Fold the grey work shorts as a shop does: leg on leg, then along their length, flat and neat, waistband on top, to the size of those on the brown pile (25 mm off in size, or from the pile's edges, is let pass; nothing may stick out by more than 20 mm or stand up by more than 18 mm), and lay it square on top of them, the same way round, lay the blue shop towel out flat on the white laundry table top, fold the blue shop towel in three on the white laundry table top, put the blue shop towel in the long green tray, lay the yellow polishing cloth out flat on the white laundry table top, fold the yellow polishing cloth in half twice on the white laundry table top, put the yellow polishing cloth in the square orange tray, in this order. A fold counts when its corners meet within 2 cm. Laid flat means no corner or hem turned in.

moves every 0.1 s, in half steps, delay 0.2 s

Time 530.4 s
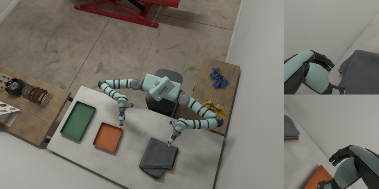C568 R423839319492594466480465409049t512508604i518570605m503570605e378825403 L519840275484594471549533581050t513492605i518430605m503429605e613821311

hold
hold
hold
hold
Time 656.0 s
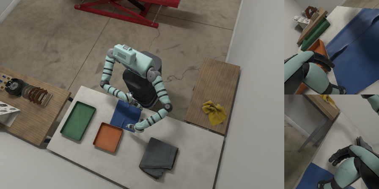C568 R452878361499600500584501446048t513509604i518570605m503570605e375846414 L439879313497600499598503481048t513491605i518431606m504431605e521831346

hold
hold
L476498511499500496500
L451500520499500491500
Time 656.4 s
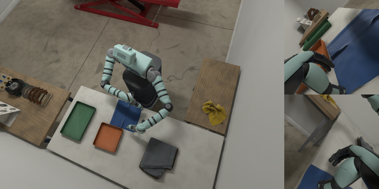C568 R453878361498600500584502446048t513509604i518570605m503570605e376845413 L440879312495600500598504481048t513491605i518431606m504431605e522832346

L434498527497500488500
L426496529495500484500
L428498528496500483500e429490482
L438502526497500485500
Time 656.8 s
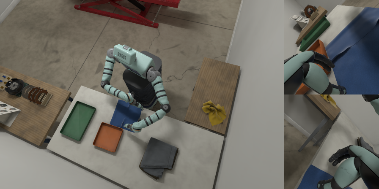C568 R453878361498600500584502446048t513509604i518570605m503570605e376845413 L431880315501600499598498481048t513491605i518431606m504431605e514832344

L453506523497500488500
L463512520497500492500
L473522513
L481528508
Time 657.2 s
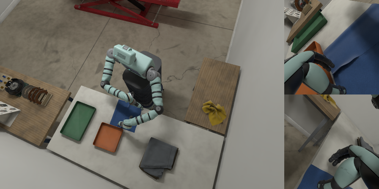C568 R453878361498600500584502446048t513509604i518570605m503570605e376845413 L417881320513599496597486481048t513491605i518431606m504431605e500830341

L495522503
L506512498
L514508496
L517506493
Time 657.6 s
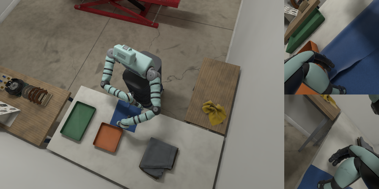C568 R453878361498600500584502446048t513509604i518570605m503570605e376845413 L413887322515599496597485481048t513491605i518431606m504431605e496833341

L514504496
L511506498
L509506499
L506502501
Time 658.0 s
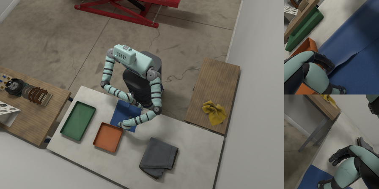C568 R453878361498600500584502446048t513509604i518570605m503570605e376845413 L417889320514599496597485481048t513491605i518431606m504431605e498834341

hold
hold
hold
L501486502
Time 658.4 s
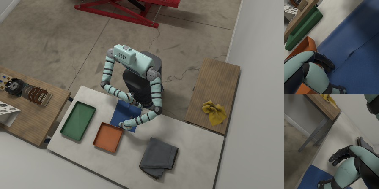C568 R453878361498600500584502446048t513509604i518570605m503570605e376845413 L418890320514599496597485481048t513491605i518431606m504430605e499835342

L503476501
L504470499499500503500
L511468498501500504500
L531474492501500509500
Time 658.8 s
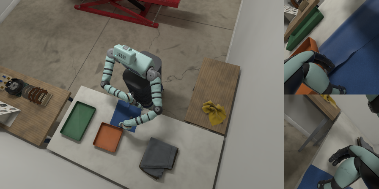C568 R453878361498600500584502446048t513509604i518570605m503570605e376845413 L418887319514599496597486481048t513491605i518431606m504430605e500834341

L550480482502500513500
L561486477504500517500
L566494476505500516500
L558502479503500512500
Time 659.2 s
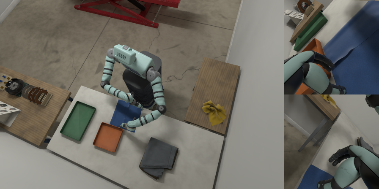C568 R453878361498600500584502446048t513509604i518570605m503570605e376845413 L426883316506600497598494481048t513491605i518431606m504430605e507833342

L543508486501500509500
L529512493502500506500
L517512496
L507506500
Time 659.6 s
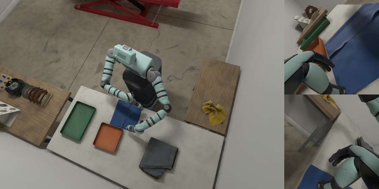C568 R453878361498600500584502446048t513509604i518570605m503570605e376845413 L437884311497600499598503481048t513491605i518431606m504430605e518834345

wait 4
L499496503
hold
hold
R501510502 L499500506
R501526502 L499504506
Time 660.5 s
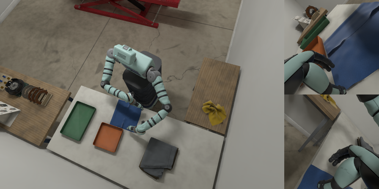C568 R453878361498600500584502446048t513509604i518570605m503570605e376845413 L439886310496600500598504481048t513491605i518431606m504430605e519836346

R500534500 L501506504e497502499
R500536500 L502510506
R501534502 L501510504
R501526504 L499510503
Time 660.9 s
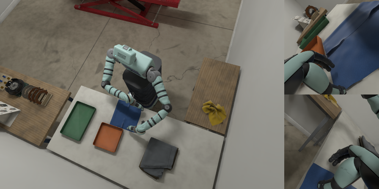C568 R453884361498600500584502446048t513509604i518570605m503570605e376848414 L439887311496600500598504481048t513491605i518431606m504430605e520836346

R501520504 L499510503
R499514503 L499510503
R499508503 L499508503
L499506503
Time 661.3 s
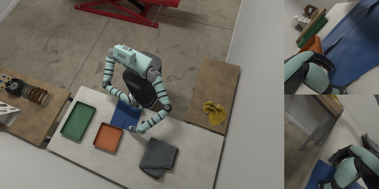C568 R454890361498600500584502446048t513509604i518570605m503570605e377852415 L439891311496600500598504481048t513491605i518431606m504430605e519837346

R498506501 Lt500499500
hold
hold
Rt500506500i500495500m500495500 Lt500495500i500505500m500505500
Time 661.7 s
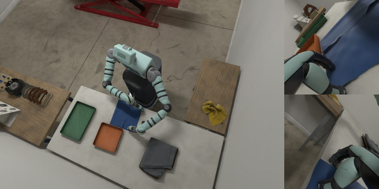C568 R454891361499600499584501446048t513509604i518570605m503570605e377853416 L439892311496600499598503481049t512492605i518431606m504430605e519838346

hold
Ri500495500 Li500505500m500505500
Rt500505500i500495500m500496500 Lt500495500i500506500m500505500
Rm500496500 Lt500495500i500506500m500505500
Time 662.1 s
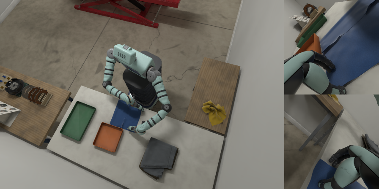C568 R454891361499600500584501446043t512512604i518569605m503566605e377853416 L439892311497600499598503481044t512491604i518435606m504435605e519838346

Rt500504500i500498500m500496500 Li500506500m500505500
Rt500504500i500499500m500496500 Lt500494500i500506500m500505500
Rt500505500m500496500 Li500506500m500505500
Ri500499500m500496500 Li500506500m500505500
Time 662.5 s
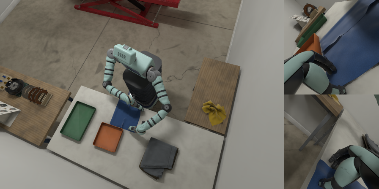C568 R454891361499600500584501446039t512513605i518569605m503561605e378853415 L439892311497600499598503481037t512491604i518442606m504441605e519838346

Rt500505500i500499500m500496500 Lt500498500i500506500m500505500
Rt500505500m500496500 Li500506500m500505500
Rt500506500m500495500 Li500506500m500505500
Ri500499500m500495500 Li500507500m500505500
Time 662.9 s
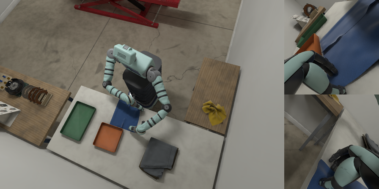C568 R454891361498600500584501446036t512515605i518570605m503557605e378853415 L439892311497600499598503481030t512491605i518449606m504447605e519838346

Rt500506499m500495500 Li500507499m500505500
Rt500501499m500495500 Li500508498m500506500
Rm500495500 Li500506498m500506500
Rm500495500 Lm500506500
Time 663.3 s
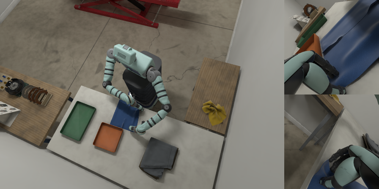C568 R454891361498600500584501446030t512518605i518570605m503551605e378853415 L439892311497600499598503481024t512491605i518457606m504453606e519838346

Rm500495500 Lm500505500
Rt501499500m500495500 Lt500493500i500499501m500502500
Rm500495500 Lt501478497i499507497m500504497
Rm500495500 Lt503465491i497516491m500508494
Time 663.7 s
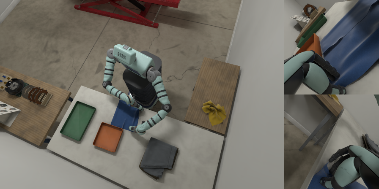C568 R454891361499600500584501446028t512517604i518569605m503545605e378853415 L439892311497600499598503481018t513491605i518461604m504460605e519838346

Rm500495500 Lt504459485i496520487m501512493
Rt501508499i500494500m500498499 Lt503469487m500510496
Rt502522495i499485498m501495496 Li497516489
Rt503532489i499477496m501491494 Lt503469486
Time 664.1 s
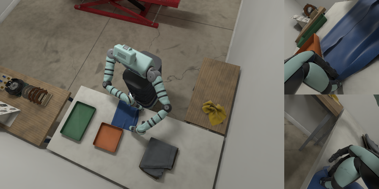C568 R454891360499600500585501447025t512517604i518569605m503540605e377853415 L439892311496600499598503481000t513477603i517466602m504465602e519838346

Rt503528488i499476494m501490494 Lt503468486m501508495
R498502504t503523489i500484495m501488494
Rt502522489 Lt503467485
Rt502522489i500491497
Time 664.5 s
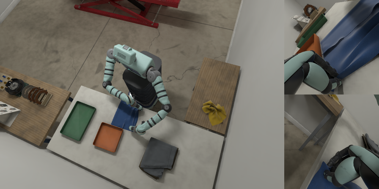C568 R454891360499600500584501446000t514533601i517550602m504539604e377853416 L439892311496600500598504481000t514475604i517465603m504465604e519838346

Rt502523489
Ri500491497
Rt503524488i500490496m502487494
Ri499489495
Rm502487493
Rt502524487
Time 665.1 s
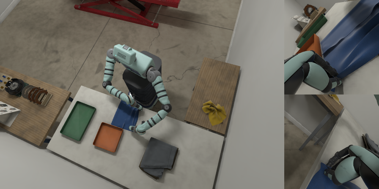C568 R454891360498600500584501447000t515535602i518548602m503539605e377853415 L439892311496600500598504481000t515475604i517464603m504465604e519838346

hold
Ri500489496
hold
hold
Rt503525486
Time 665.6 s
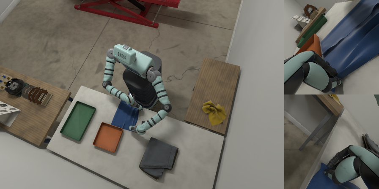C568 R454891360498600499585501447000t514535602i516547602m503539605e377853415 L439892311496600500598504481000t515474604i517464603m504465604e519838346

Ri500489495
hold
hold
Ri501489495
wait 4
R499494503502500499500 L500492500
R499482503 L498480501
R496468505498500497500 L495466503499500498500
